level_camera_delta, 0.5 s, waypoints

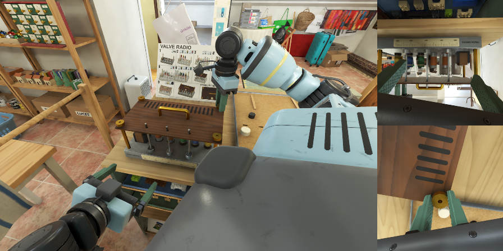R 115 313 487, 1 100 0, -22 0 98, 25. L -146 365 224, 21 45 87, -92 -20 33, 110. Base. Head -55 40. Camera 1320, 0 64 77, 100 0 0

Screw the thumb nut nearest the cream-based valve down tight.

R500500500500501500514 L500500500 B500500500 E500500
